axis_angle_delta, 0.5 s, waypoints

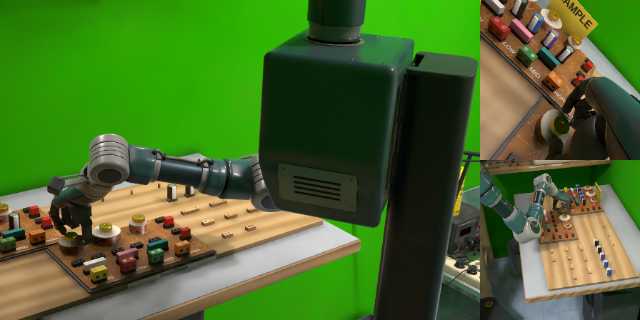R 562 -137 43, 0 -1 -100, 93 -37 0, 22, tips 16 21 106, 17 73 108, 7 44 74, -10 40 63, -22 39 58. Base. Camera -150 931 705, 31 -88 -36, -94 -35 4

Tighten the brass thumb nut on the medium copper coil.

position: 0.1 -0.1 -0.1; rotation: 0.49 -0.28 0.82 1.0; gripper: 1.5; thumb: 0.2 0.5 0.0; index: 0.1 -0.6 0.0; middle: 0.0 0.0 0.0; ring: 0.0 0.0 0.2; little: 0.1 -0.1 0.2
